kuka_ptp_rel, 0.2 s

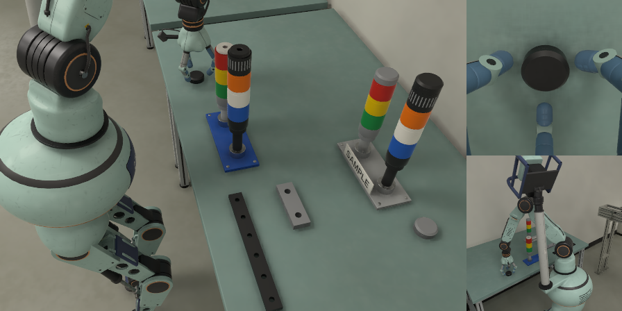R joints -42 31 120 -11 24 7, 291 289 33, -1 0 -100, 70 71 0, 64, tips 0 -40 146, 35 20 146, -35 20 147. Torso joints 282. Base. Camera 132 -787 804, 17 66 -73, 97 -24 1

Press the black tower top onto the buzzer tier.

PTP_REL {A1 0.04, A2 1.47, A3 -0.23, A4 -0.61, A5 -1.22, A6 0.62}
GRIP(63.8)
